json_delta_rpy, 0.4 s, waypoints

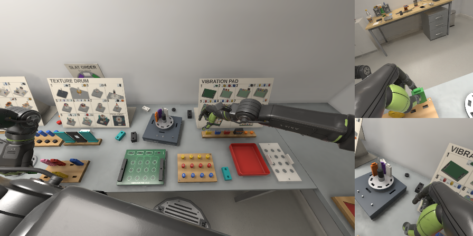R 479 -6 164, -17 38 -91, 91 42 0, 28, tips 15 17 124, 15 77 125, 6 43 74, -10 40 66, -21 39 59. L 100 644 137, -11 35 -93, 95 32 0, 0, tips 15 -39 124, 16 -58 125, 7 -45 63, -10 -42 56, -22 -42 51. Base. Camera 98 22 612, 64 16 -75, 25 -97 0

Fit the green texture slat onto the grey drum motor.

{"right": {"position": {"x": 0.2, "y": 0.1, "z": 0.1}, "thumb": {"thumb_x": -0.1, "thumb_y": 0.1, "thumb_z": 0.0}, "index": {"index_x": 0.2, "index_y": -0.2, "index_z": -0.7}, "middle": {"middle_x": -0.1, "middle_y": 0.2, "middle_z": -0.2}, "ring": {"ring_x": -0.1, "ring_y": -0.1, "ring_z": 0.2}, "little": {"little_x": 0.3, "little_y": 0.0, "little_z": 0.0}}, "left": {"position": {"x": 20.3, "y": -26.8, "z": 23.1}, "rotation": {"roll": -0.1, "pitch": 0.5, "yaw": 12.0}, "thumb": {"thumb_x": 3.9, "thumb_y": -29.1, "thumb_z": -14.6}, "index": {"index_x": 5.8, "index_y": 28.4, "index_z": -14.2}, "middle": {"middle_x": -0.1, "middle_y": -0.1, "middle_z": 0.5}, "ring": {"ring_x": 0.3, "ring_y": 0.2, "ring_z": 0.1}, "little": {"little_x": 0.6, "little_y": 0.4, "little_z": 0.1}}}
